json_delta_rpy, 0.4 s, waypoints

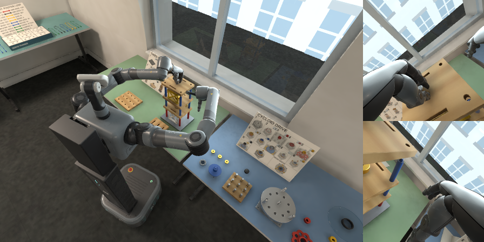R 539 -360 304, 0 0 -100, 100 0 0, 96, tips 17 -13 122, 29 106 123, 6 107 125, -18 107 121. L 561 -159 400, 5 0 -100, -98 21 -4, 5, tips 17 -35 123, 24 -57 125, 6 -57 125, -14 -43 56. Base. Camera -324 -618 1207, 57 27 -78, 46 -89 3

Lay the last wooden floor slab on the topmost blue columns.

{"right": {"position": {"x": -0.4, "y": 0.7, "z": 0.5}}, "left": {"position": {"x": 0.1, "y": 0.8, "z": -3.2}, "rotation": {"roll": -0.2, "pitch": 0.0, "yaw": -0.1}, "grip": 0.00, "thumb": {"thumb_x": 5.3, "thumb_y": -31.1, "thumb_z": -14.1}, "index": {"index_x": -1.0, "index_y": 17.4, "index_z": -7.4}, "middle": {"middle_x": 0.0, "middle_y": 16.7, "middle_z": -9.0}, "ring": {"ring_x": 0.1, "ring_y": -0.1, "ring_z": 0.0}}}
